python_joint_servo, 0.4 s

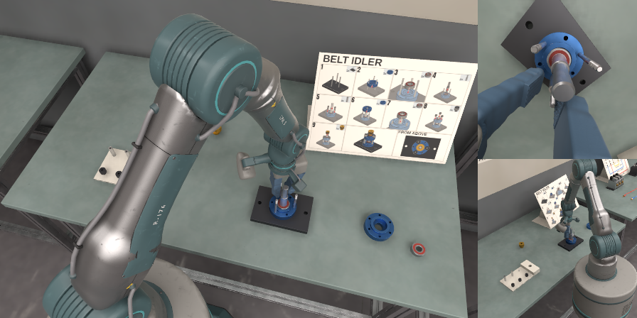R joints 27 39 116 1 26 -58, 460 -217 65, -1 1 -100, -50 87 2, 21. Torso joints 268. Base. Camera -24 -268 938, 53 17 -83, 27 -96 -3
arm.servo_j([0.470, 0.676, 2.019, 0.012, 0.458, -1.005])
arm.gripper.move(0.021)
torso.move(0.268)
base.move(0.000, 0.000, 0.000)

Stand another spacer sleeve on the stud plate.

arm.servo_j([0.469, 0.632, 2.026, 0.011, 0.495, -1.003])
